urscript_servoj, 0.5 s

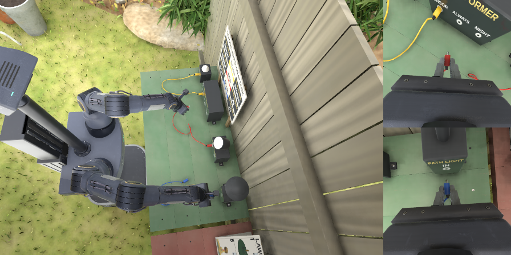R joints 8 46 -5 85 -22 17 0, 644 -300 52, 50 2 -86, 5 -100 0, 14. L joints -51 62 -65 105 44 19 3, 549 217 84, 42 27 -87, 52 -85 0, 13. Torso joints 522. Base. Camera 471 -425 1315, 8 38 -92, 100 -9 5
servoj([0.1478, 0.8114, -0.0921, 1.4760, -0.3918, 0.2906, 0.0057]) # right
rq_move(223) # right
servoj([-0.8872, 1.0815, -1.1384, 1.8362, 0.7736, 0.3360, 0.0486]) # left
rq_move(224) # left
set_torso([0.522])
set_base([0.000, 0.000, 0.0000])

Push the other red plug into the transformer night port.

rq_move(255) # right
servoj([-0.6315, 0.9242, -0.8153, 1.7540, 0.6608, 0.2014, -0.3199]) # left
rq_move(255) # left
set_base([0.000, 0.000, -0.0003])
